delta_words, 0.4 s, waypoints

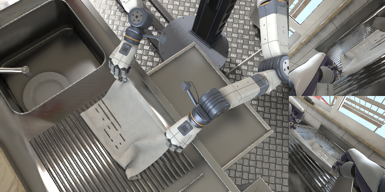R -53 1062 449, -9 92 -37, -51 -36 -78, 0, tips 13 48 124, 22 51 126, 4 53 129, -12 47 122, -28 48 109. L 110 1061 223, -13 99 -11, 78 17 61, 0, tips 15 -45 123, 22 -50 126, 4 -49 127, -13 -47 121, -28 -49 109. Camera 2056, 2 94 34, 100 -2 0

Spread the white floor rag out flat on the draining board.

R left 13 up 52 near 3 cw 1 tipleft 2t507538477i496474487m501482489l500500500 L left 9 up 54 near 4 tipnear 2 ccw 2 tipleft 3 open 1t506465478i496523489m501514492r500500500l500499500
